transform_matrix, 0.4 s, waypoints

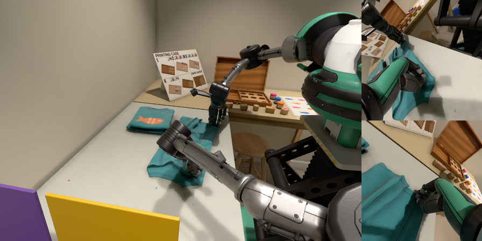R 385 -236 22, 0 0 -100, -3 -100 0, 0, tips 19 43 122, 27 55 125, 4 58 126, -13 51 122, -27 53 109. L 414 122 21, -1 -5 -100, 30 95 -5, 0, tips 16 -47 121, 22 -57 125, 4 -54 124, -13 -51 122, -28 -53 110. Base. Camera 382 564 438, 17 -87 -47, -98 -22 5
right matrix: 0.999 -0.033 -0.005 0.385 -0.033 -0.999 0.001 -0.236 -0.005 -0.001 -1.000 0.022; gripper: 0.000; thumb: 0.019 0.043 0.122; index: 0.027 0.055 0.125; middle: 0.004 0.058 0.126; ring: -0.013 0.051 0.122; little: -0.027 0.053 0.109
left matrix: -0.953 0.302 -0.009 0.414 0.302 0.952 -0.049 0.122 -0.006 -0.050 -0.999 0.021; gripper: 0.000; thumb: 0.016 -0.047 0.121; index: 0.022 -0.057 0.125; middle: 0.004 -0.054 0.124; ring: -0.013 -0.051 0.122; little: -0.028 -0.053 0.110
base: 0.000 0.000 0.000

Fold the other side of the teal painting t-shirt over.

right matrix: 1.000 -0.024 0.003 0.386 -0.024 -1.000 -0.004 -0.235 0.003 0.004 -1.000 0.024; thumb: 0.020 0.071 0.107; index: 0.020 0.038 0.117; middle: 0.004 0.045 0.121
left matrix: -0.953 0.302 -0.020 0.415 0.302 0.952 -0.052 0.123 0.004 -0.056 -0.998 0.023; thumb: 0.019 -0.071 0.107; index: 0.020 -0.040 0.118; middle: 0.005 -0.047 0.121; ring: -0.013 -0.050 0.122; little: -0.028 -0.054 0.109
